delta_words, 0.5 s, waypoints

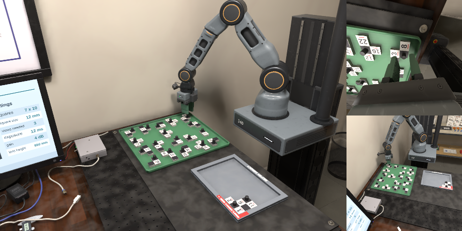R 47 609 1266, -1 100 0, 69 0 73, 26. Base. Camera 1441, -2 45 89, 100 4 0

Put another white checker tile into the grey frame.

R left 1 down 23 near 1 close 26 B500500500
